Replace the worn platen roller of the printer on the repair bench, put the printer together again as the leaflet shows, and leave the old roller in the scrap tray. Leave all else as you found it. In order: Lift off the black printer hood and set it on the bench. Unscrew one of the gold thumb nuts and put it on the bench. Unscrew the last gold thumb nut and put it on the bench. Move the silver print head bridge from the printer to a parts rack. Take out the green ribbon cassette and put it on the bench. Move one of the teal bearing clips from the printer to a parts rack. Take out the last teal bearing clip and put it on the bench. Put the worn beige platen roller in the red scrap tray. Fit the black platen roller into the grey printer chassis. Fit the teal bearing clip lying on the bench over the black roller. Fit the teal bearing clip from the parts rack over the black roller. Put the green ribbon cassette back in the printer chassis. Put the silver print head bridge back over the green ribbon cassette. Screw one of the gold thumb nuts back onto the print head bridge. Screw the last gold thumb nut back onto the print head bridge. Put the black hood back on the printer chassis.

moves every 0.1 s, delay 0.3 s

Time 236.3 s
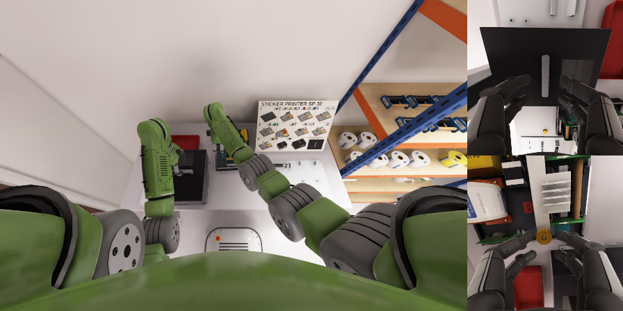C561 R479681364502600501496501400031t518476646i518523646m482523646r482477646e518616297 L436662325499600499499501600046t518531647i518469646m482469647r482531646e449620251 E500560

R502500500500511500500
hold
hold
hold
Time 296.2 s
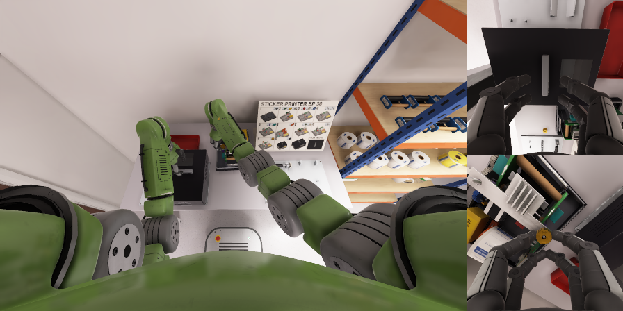C561 R480679367501600500433501425019t519481647i518516646m482507647r482496647e518614299 L436661325499600499499501600046t518531647i518469646m482469647r482531646e449619251 E500560

R499500497500480500500
R499499497500480501500
R499499496500480501500
R500500496500481500500
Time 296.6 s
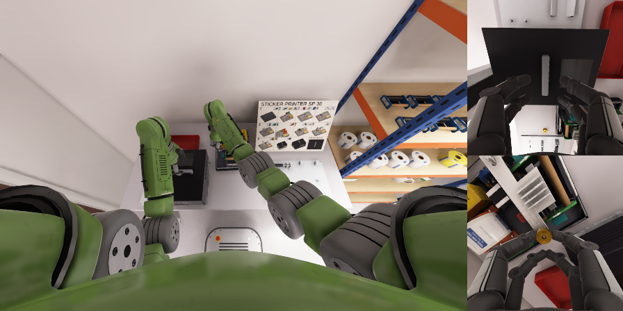C561 R479679366502600500457501410019t519481647i518516647m482507647r482496647e518614299 L436661325499600499499501600046t518531647i518469646m482469647r482531646e449619251 E500560

R499500496500480500500
R499499496500480500500
R499499496500480500500
R500500496500480500500
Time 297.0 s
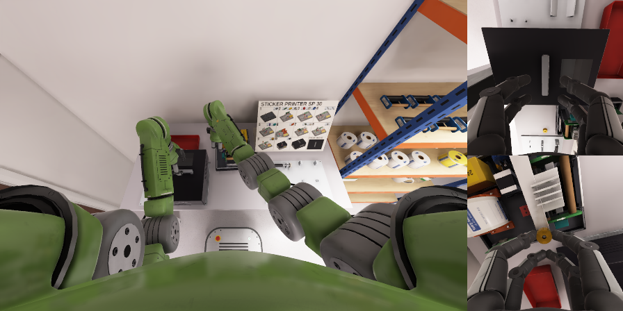C561 R479679365501600501484501401019t519481647i518517647m482507647r482496647e518615298 L436661325499600499499501600046t518531647i518469646m482469647r482531646e449619251 E500560

R501499496500480500500
R501499496500481501500
R501499496500480501500
R501499496500480500500
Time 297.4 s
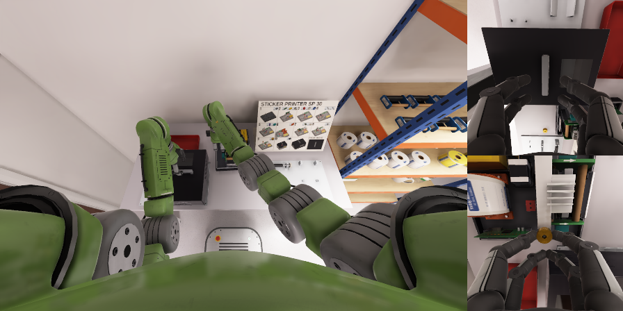C561 R479679363501600501512501401019t519482647i518517647m482507647r482496647e518615297 L436661325499600499499501600046t518531647i518469646m482469647r482531646e449619251 E500560

R501499496500480500500
R501500496500480500500i501488496
R501500496500480500500i501487496
R501499496500481500500i501487496
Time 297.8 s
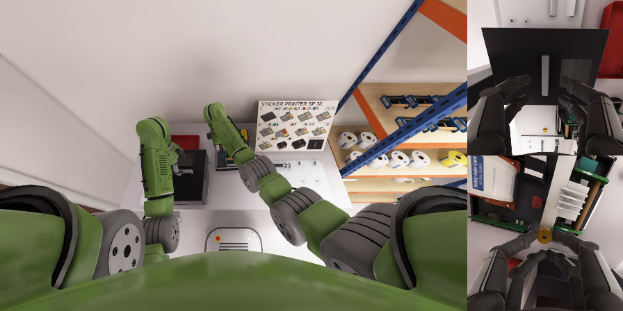C561 R479679362501600501540501408019t519482647i518517647m482507647r482496647e518616295 L436661325499600499499501600046t518531647i518469646m482469647r482531646e449619251 E500560

R502499496500481500500i501487496
R502500496500480501500i501487495
R502500496500480501500i501486495
R502499496500480500500i502487495
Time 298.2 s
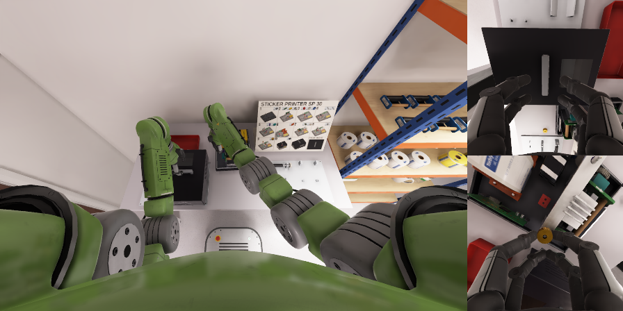C561 R480679361501600501564501423019t519482647i518518647m482507647r482496647e519616294 L436661325499600499499501600046t518531647i518469646m482469647r482531646e449619251 E500560

R502500496500480500500t499508497i502487496
R503500497500480500500i502487496
R503500497500480500500i502487496
R503500497500480500500i502486495
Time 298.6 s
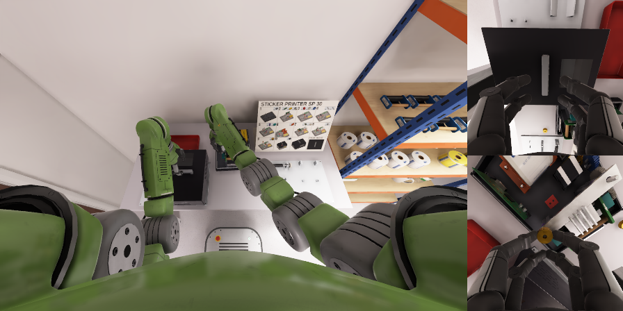C561 R481679360500600501583501444019t519482646i518518647m482507647r482496647e520617293 L436661325499600499499501600046t518531647i518469646m482469647r482531646e449619251 E500560

R503500497500480500500i502486495
R503499497500480500500i502486495
R503499498499480500500i502486495
R503499498499481500500i502486495
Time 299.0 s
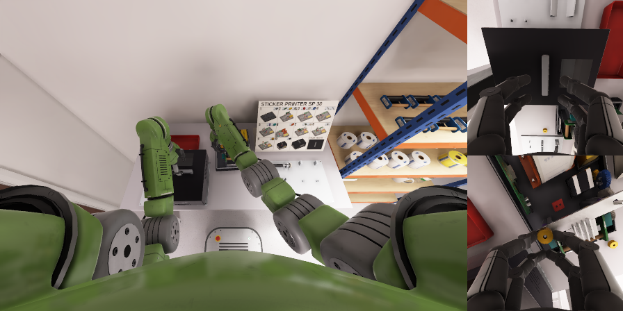C561 R482679360500600502595501470019t518483646i518518647m482507647r482496647e521617292 L436661325499600499499501600046t518531647i518469646m482469647r482531646e449619251 E500560

R503499498500485500500i502486495
R502500498500492501500i501486495
Ri501486495
R500499498500500500500i501486495
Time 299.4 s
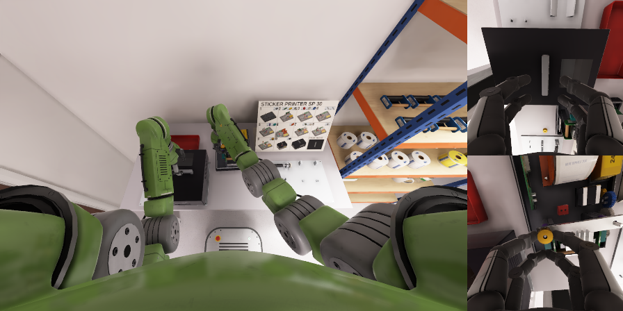C561 R483679359500600501600500497019t518483646i518518647m482507647r482496647e521616292 L436661325499600499499501600046t518531647i518469646m482469647r482531646e449619251 E500560

Ri501486495
Ri501486495
Rt500504499i501493498m500493497r500507497
Rt500499500i500499500m500499500r500501500
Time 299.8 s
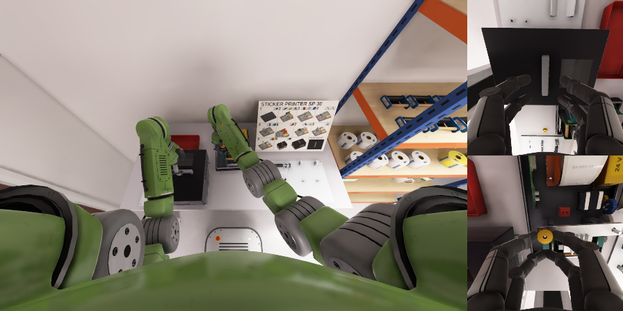C561 R484679359499600501600501504019t518483646i518518647m482507647r482496647e522617292 L436661325499600499499501600046t518531647i518469646m482469647r482531646e449619251 E500560

R501498498i500501500m500501500r500499500
R501498498t500498500i500501500m500502500r500499500
R500498499500504500500t500498500i500502500r500498500
R499499499500512500500t500497500i500502500m500503500r500498500
R498499499500518500500t500492500i500507499m500512499r500488499
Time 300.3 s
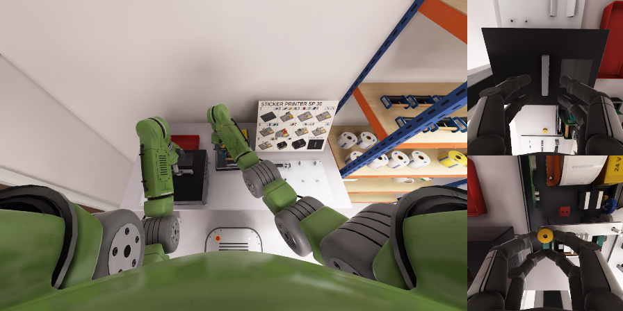C561 R484679359499600501600501504023t518481647i518520648m482508647r482494647e522617292 L436661325499600499499501600046t518531647i518469646m482469647r482531646e449619251 E500560

R498499499500520500500t500494500i500506499m500514499r500483499
R498498500501520500500t500498500i500502500
R499499499500519500500t500502500i500499500m500506500
R498499500500519501500i500498500
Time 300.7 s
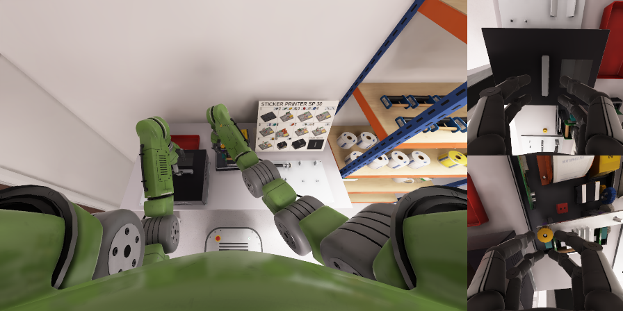C561 R483679359500600501599500486033t518475647i518524647m482515647r482488647e521617292 L436661325499600499499501600046t518531647i518469646m482469647r482531646e449619251 E500560

R498499500500520501500
R498500501500520500500
R498500501500520500500
R498499501500520500500
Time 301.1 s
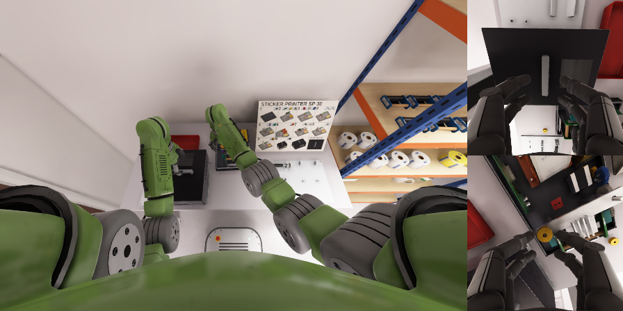C561 R482679359499600501591501460033t518476647i518525647m482523646r482476646e521617293 L436661325499600499499501600046t518531647i518469646m482469647r482531646e449619251 E500560

R498499501501520500500
R498498501501519500500
R499499500500519500500
R499499501500520500500
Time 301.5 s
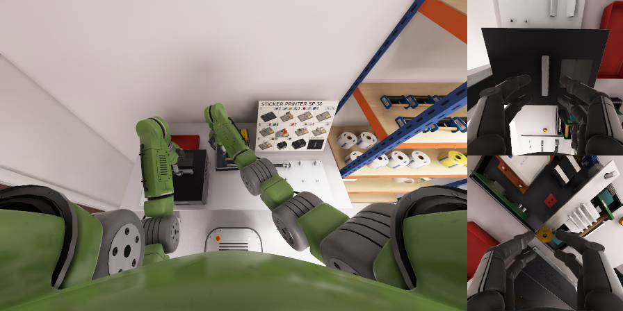C561 R480679360500600501576501435032t518476647i518524647m482523646r482476646e520617293 L436661325499600499499501600046t518531647i518469646m482469647r482531646e449619251 E500560

R499499502500520500500
R500499501500519500500
R500499501500519500500
R500499502500520500500
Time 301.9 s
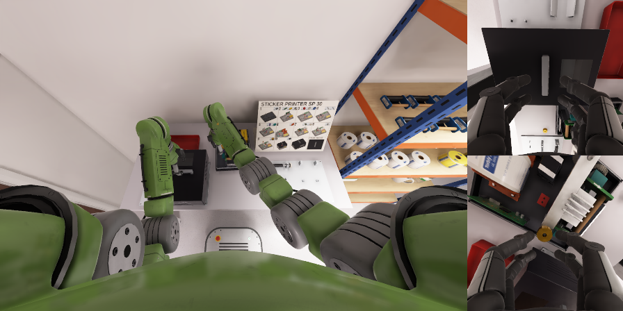C561 R479679361501600501555501416032t518476647i518524647m482523646r482476646e519616294 L436661325499600499499501600046t518531647i518469646m482469647r482531646e449619251 E500560

R500499502500520500500
R500499502501520500500
R501500502501519501500
R501499502500519501500
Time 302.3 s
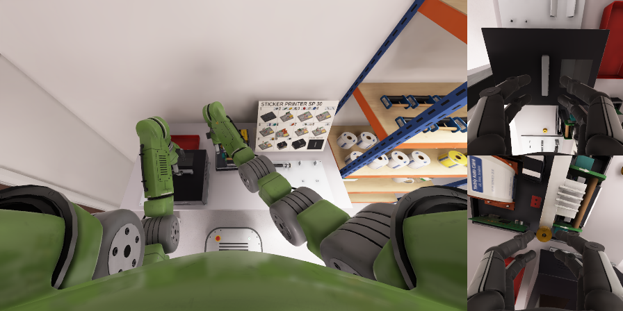C561 R479679362501600501529500404032t518476647i518524647m482523646r482476646e518616296 L436661325499600499499501600046t518531647i518469646m482469647r482531646e449619251 E500560

R501499502500520500500
R501499502500520500500
R501499502500519500500
R502500502500519500500
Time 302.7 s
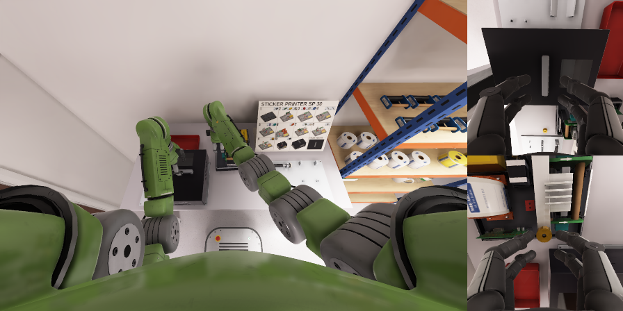C561 R479679364501600501502501400032t518476647i518524647m482523646r482476646e518615296 L436661325499600499499501600046t518531647i518469646m482469647r482531646e449619251 E500560

R502499502500520500500
R502498502500520500500
R503499502500520500500
R503499502500519500500
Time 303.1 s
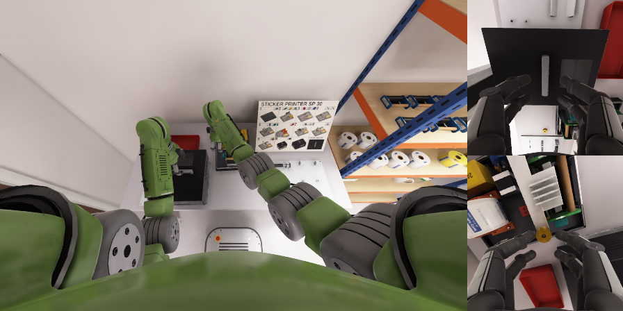C561 R479679365501600500474501404032t518476647i518524647m482523646r482476646e518615298 L436661325499600499499501600046t518531647i518469646m482469647r482531646e449619251 E500560

R502499502501519501500
R502499501500520500500
R503500500500520500500
R504498501500520500500
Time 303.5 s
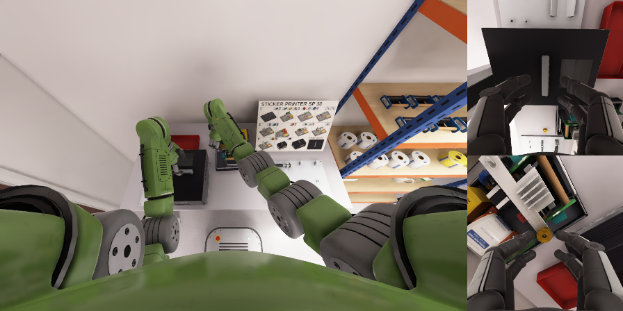C561 R479679367501600500448501415032t518476647i518524647m482523646r482476646e518614299 L436661325499600499499501600046t518531647i518469646m482469647r482531646e449619251 E500560

R504499501500520500500
R503499501500520500500
R503500500500519500500
R504499500501519500500
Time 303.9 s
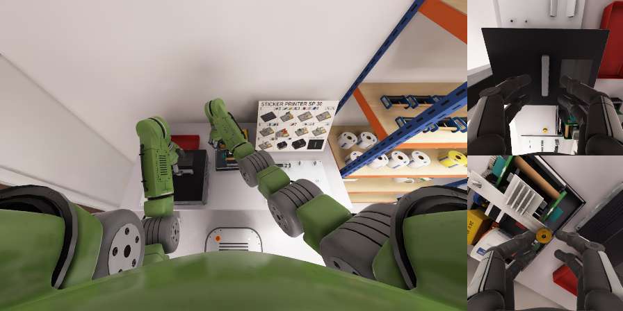C561 R480679367501600500426501433032t518476647i518524647m482523646r482476646e518614299 L436661325499600499499501600046t518531647i518469646m482469647r482531646e449619251 E500560

R504499500501519500500
R505499499500520500500
R504498500500520501500
R504499499500520501500
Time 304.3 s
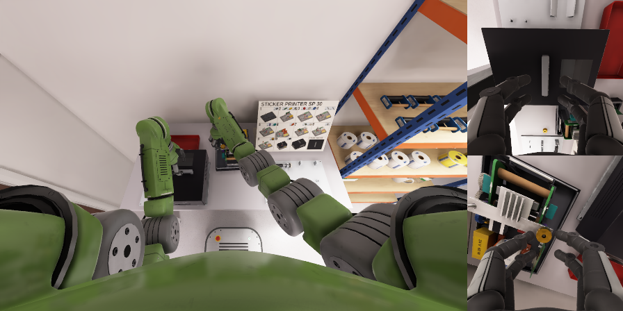C561 R481679368502600500410501456032t518476647i518524647m482523646r482476646e518614300 L436661325499600499499501600046t518531647i518469646m482469647r482531646e449619251 E500560

R504500499500519500500
R504500499500519500500
R504499499500520500500
R504499498500520500500
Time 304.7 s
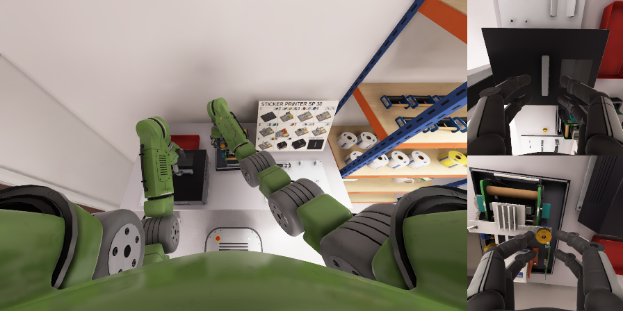C561 R483679368501600499401501484032t518476647i518524647m482523646r482476646e519615300 L436661325499600499499501600046t518531647i518469646m482469647r482531646e449619251 E500560

R504498499500520500500
R504499498500519500500
R504499498500519500500
R504499497500520500500
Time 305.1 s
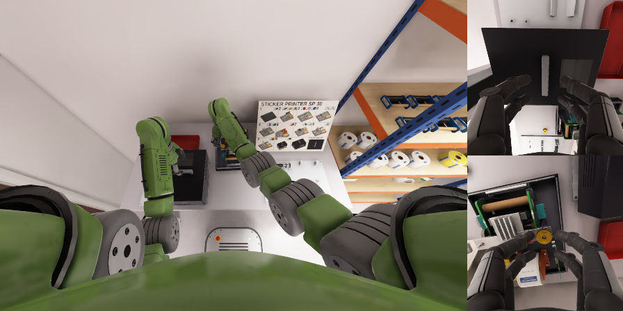C561 R484679368501600499401501512032t518476647i518524647m482523646r482476646e520616299 L436661325499600499499501600046t518531647i518469646m482469647r482531646e449619251 E500560

R504499498500520500500
R504500498500520500500
R503499497500519500500
R503499497500515500500
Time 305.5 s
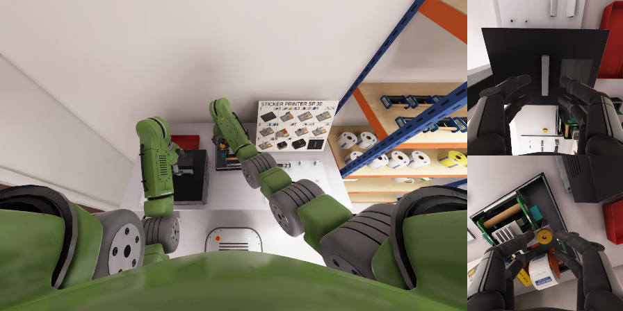C561 R485679368500600499408501540032t518476647i518524647m482523646r482476646e521616299 L436661325499600499499501600046t518531647i518469646m482469647r482531646e449619251 E500560

R502499498500508500500
hold
hold
R500500499
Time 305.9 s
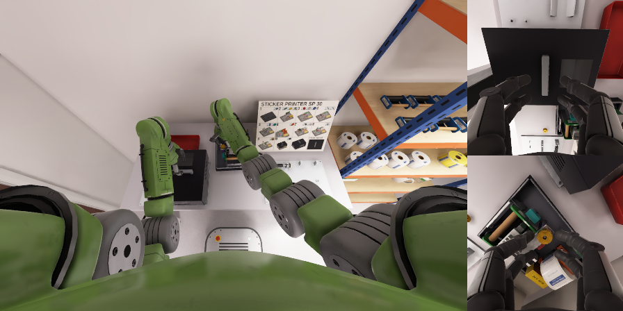C561 R486679367500600499420501560032t518476647i518524647m482523646r482476646e521618298 L436661325499600499499501600046t518531647i518469646m482469647r482531646e449619251 E500560

R500501499
R500501499501500501500
hold
hold
hold
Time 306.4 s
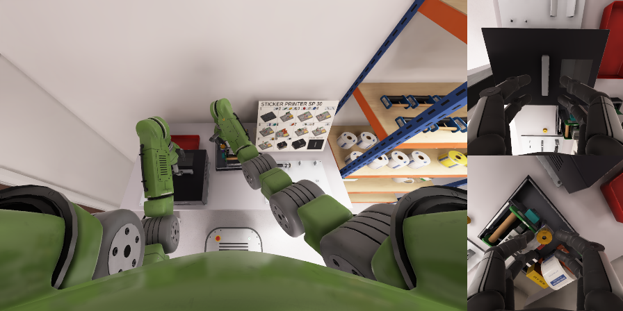C561 R486679368500600499421501561032t518476647i518524647m482523646r482476646e521617298 L436661325499600499499501600046t518531647i518469646m482469647r482531646e449619251 E500560

Rt500505500i500494500m500496500r500504500
hold
Rt500505500i500494500m500496500r500504500
Rt500501500i500494500m500496501r500504501
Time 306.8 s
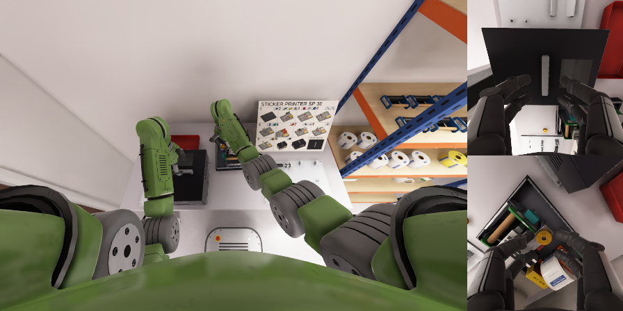C561 R486679368500600499421500561032t518476647i518524647m482523646r482476646e521618298 L436661325499600499499501600046t518531647i518469646m482469647r482531646e449619251 E500560

Ri500494499m500496500r500504500
Ri500499499m500495500r500505500
Rm500494500r500506500
Rr500505500
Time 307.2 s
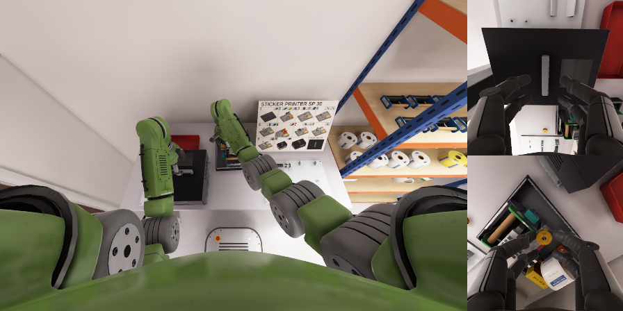C561 R486679368500600499421500561022t518480647i518518647m482518647r482481647e521618298 L436661325499600499499501600046t518531647i518469646m482469647r482531646e449619251 E500560

Rm500495500r500505500
Rm500494500r500505500
Rr500505500
Rm500494500r500505500
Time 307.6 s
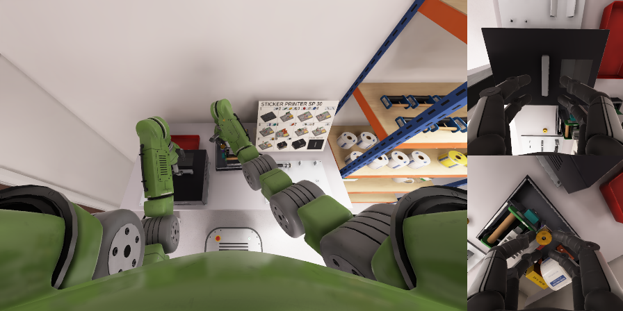C561 R486679368500600499421500561022t518479647i518518647m482512647r482487647e521618298 L436661325499600499499501600046t518531647i518469646m482469647r482531646e449619251 E500560

Rm500498500
Rt500505498i500494498m500495497r500505497
Rt500506498i500493498m500494496r500506496
Ri500495498m500495497r500504497
Ri500495498r500504498
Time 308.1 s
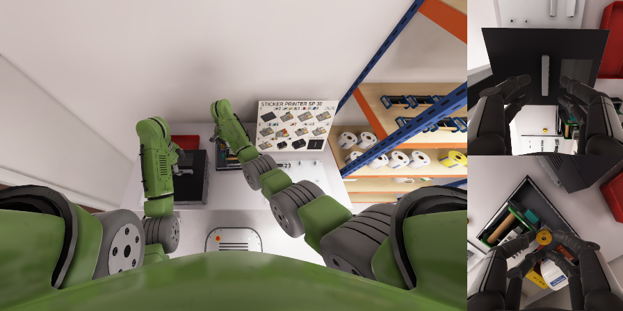C561 R486679368500600499421500561021t518480647i518517646m482506646r482493646e521618298 L436661325499600499499501600046t518531647i518469646m482469647r482531646e449619251 E500560

Ri500494498m500495498r500505498
hold
hold
Rt500506498i500493498m500494498
Rr500506498
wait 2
R500499499500495500500i500492498m500493497r500507497
R499499500500488500500
R499499501500482500500t500507498i500492497
R499499500500480500500
R498499500500480500500i500492497r500508497
R498500500500480500500i500491497
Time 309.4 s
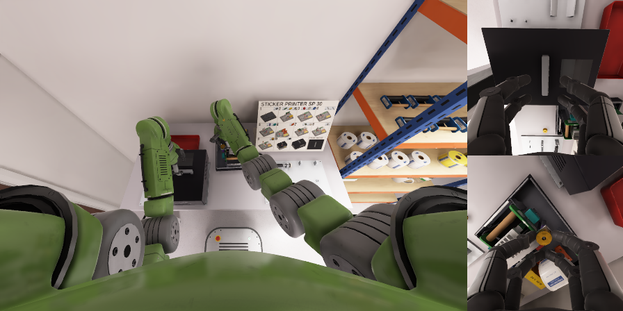C561 R486679368500600499416500555020t519480646i518516646m482505646r482493646e521618298 L436661325499600499499501600046t518531647i518469646m482469647r482531646e449619251 E500560

R498499500500480500500
R497499500500481500500m500492496r500508496
R497499500500481500500
R497499499501480500500t500505498i500495498m500496498r500504498
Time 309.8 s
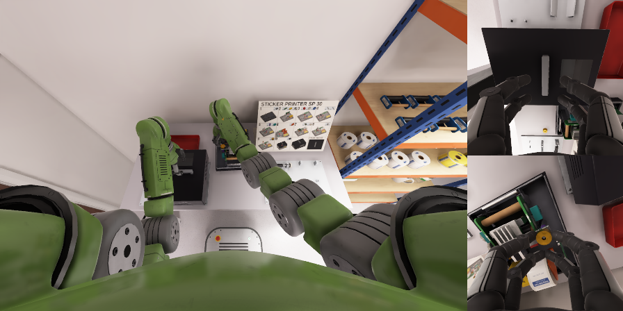C561 R485679368500600499404501529020t519481647i518516646m482505646r482494646e520616299 L436661325499600499499501600046t518531647i518469646m482469647r482531646e449619251 E500560

R497499499501480500500t500506498i500494498m500494498r500505498
R497499499500480500500t500507498i500493498m500493497r500507497
R497499499500480501500t499508497i500491497m500492496r500508496
R497499499500480501500t499509497i500490497m500490496r500510496
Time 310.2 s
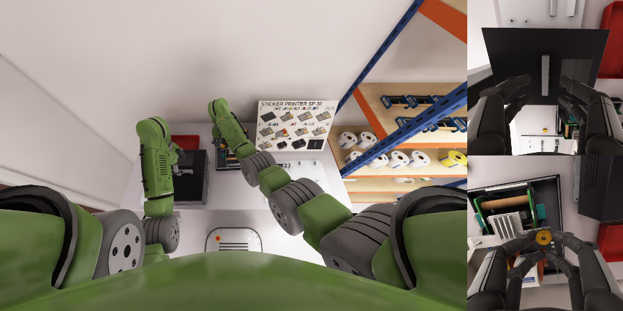C561 R483679369501600499400501501020t519480647i518516646m482506646r482493646e519615300 L436661325499600499499501600046t518531647i518469646m482469647r482531646e449619251 E500560

R498499499500481500500t499511497i500489496m500489495r500511495
R498499499500481500500
R498499498501480500500
R498500498501480500500
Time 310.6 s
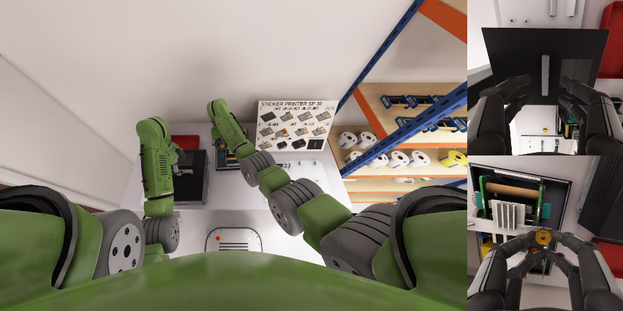C561 R482679368500600499404500472020t519480647i518516646m482505646r482494646e519614300 L436661325499600499499501600046t518531647i518469646m482469647r482531646e449619251 E500560

R498500498500481500500
R498499498500481500500
R498499498500480500500
R498499497501480500500
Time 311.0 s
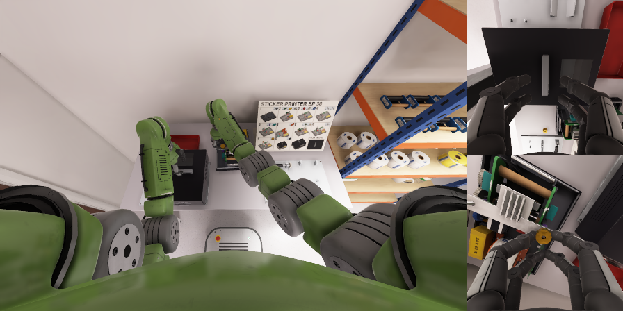C561 R481679368501600500415501447019t518481647i518516646m482505646r482494646e518614300 L436661325499600499499501600046t518531647i518469646m482469647r482531646e449619251 E500560

R498499497501480500500
R498499497500480500500
R498499496500480500500
R498499496500480500500
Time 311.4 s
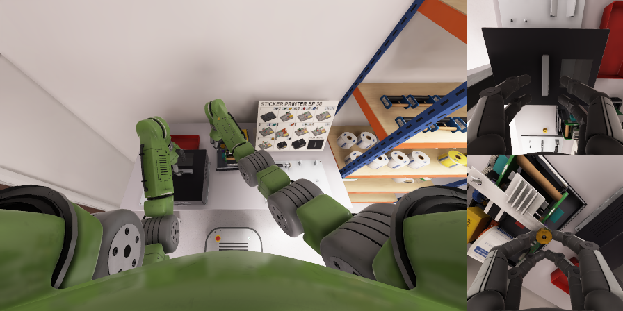C561 R480679367501600500433501425019t518481647i518516646m482505646r482494646e518614299 L436661325499600499499501600046t518531647i518469646m482469647r482531646e449619251 E500560

R498500496500480500500
R498499496500480501500
R499499496500480501500
R499500496500481500500
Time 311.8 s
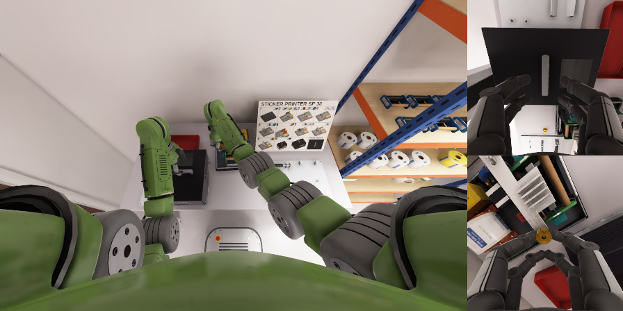C561 R479679366501600500457501410019t518481647i518516646m482505646r482494646e517614298 L436661325499600499499501600046t518531647i518469646m482469647r482531646e449619251 E500560

R499500496500481500500
R499499496501480500500
R499499496500480500500
R499499496500480500500
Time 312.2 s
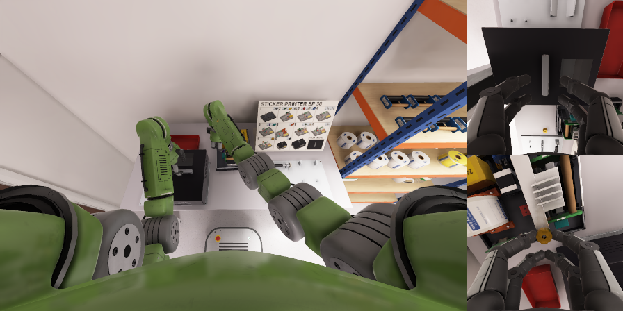C561 R479679365501600501484501401019t518481647i518517646m482505646r482494646e517615298 L436661325499600499499501600046t518531647i518469646m482469647r482531646e449619251 E500560

R500499496500480500500
R500499496500480500500
R500499496500480500500t500507497
R501499496500480501500
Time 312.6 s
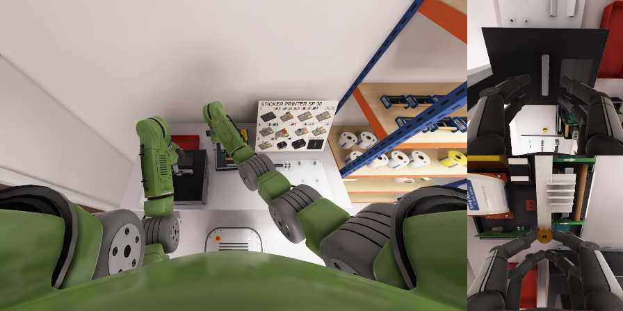C561 R478679363501600501513501401019t518482647i518517646m482505646r482494646e518615297 L436661325499600499499501600046t518531647i518469646m482469647r482531646e449619251 E500560

R501499496500480501500
R502499496500480500500
R502499496501480500500
R501499497501480500500
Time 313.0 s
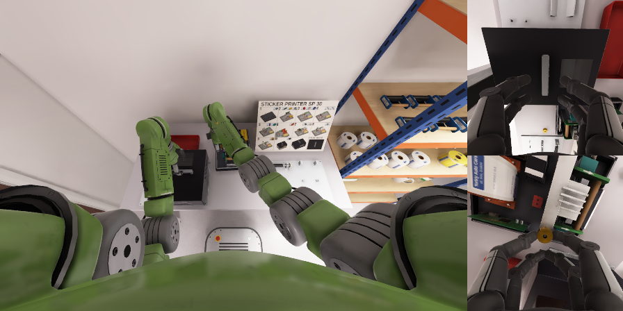C561 R479679362500600501540501408019t519482646i518518647m482505646r482494646e518616295 L436661325499600499499501600046t518531647i518469646m482469647r482531646e449619251 E500560

R502499497500480500500
R502499497500480500500
R502499497500480500500
R502499497500480500500
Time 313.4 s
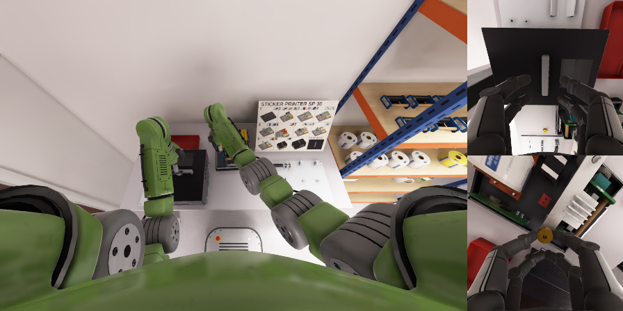C561 R480679361500600502564501423019t519482646i518518647m482505646r482494646e519617294 L436661325499600499499501600046t518531647i518469646m482469647r482531646e449619251 E500560

R502500497500480500500
R502500497500480500500
R502500497500480500500
R503499498500480501500e502504499
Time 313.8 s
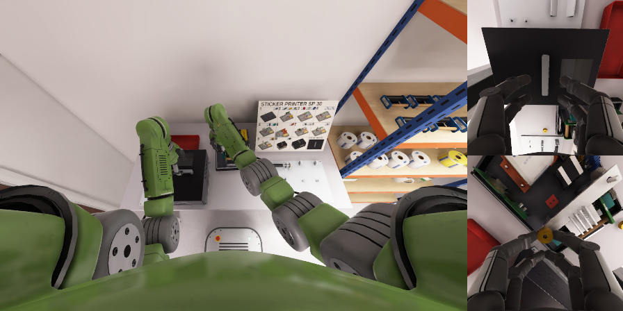C561 R481679360500600501583501444019t519483646i518518647m482505646r482494646e520617293 L436661325499600499499501600046t518531647i518469646m482469647r482531646e449619251 E500560

R503499498500480501500
R503499499500480500500
R502499499500480500500
R502499499500480500500t500506498i501485495
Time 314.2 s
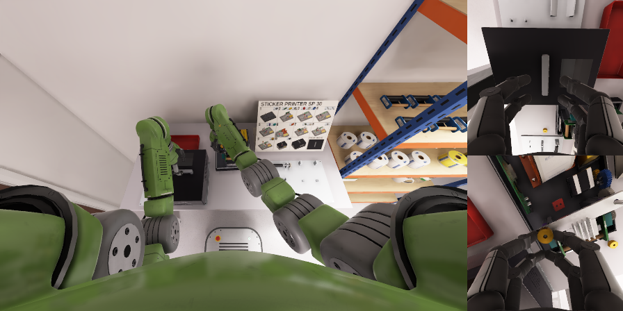C561 R482679360499600501595501470019t519483646i518518647m482505646r482494646e520617293 L436661325499600499499501600046t518531647i518469646m482469647r482531646e449619251 E500560

R502499499500484500500
hold
hold
hold
